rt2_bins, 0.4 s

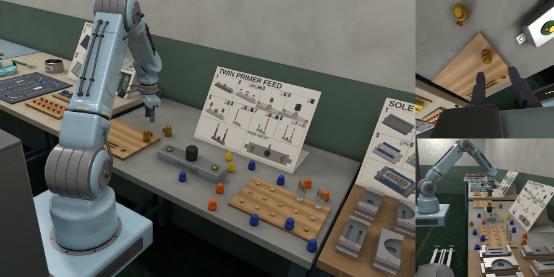R 542 228 121, 0 0 -100, -49 -87 0, 38. Base. Camera -342 -562 662, 76 45 -47, 54 -84 7

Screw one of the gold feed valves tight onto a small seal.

0 129 138 105 128 128 141 120 128 128 128
